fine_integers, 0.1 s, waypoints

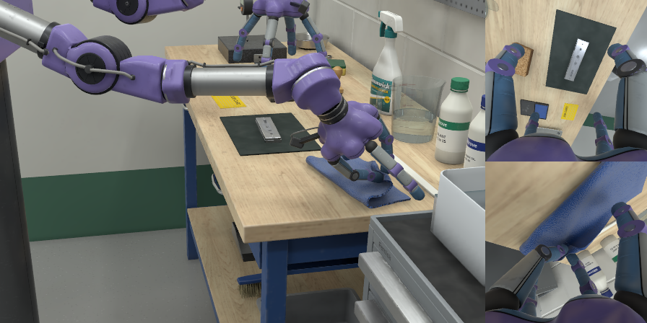R 919 -344 951, 57 26 -78, 69 36 63, 1, tips 0 -8 179, 116 0 177, 1 13 179, -116 0 177. L 736 47 1085, 0 0 -100, -34 -94 0, 195, tips 0 110 179, 110 0 179, 0 -110 179, -110 0 179. Camera 634 -1605 1494, 1 92 -38, 100 0 1
91893,-34445,95059,13929,22607,7796,100,0,-753,17904,11573,-3,17701,70,1307,17887,-11572,0,17703,73610,4660,108550,30932,-5481,22,19540,0,10978,17881,10987,0,17877,-2,-10986,17877,-10987,1,17877

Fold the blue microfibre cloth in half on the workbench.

91528,-34830,93344,14562,21263,8549,0,0,1380,16478,11543,-3,17714,4,-1741,15843,-11541,0,17716,73592,4663,108551,30932,-5484,9,19540,0,10979,17881,10987,0,17877,-2,-10987,17877,-10987,1,17877
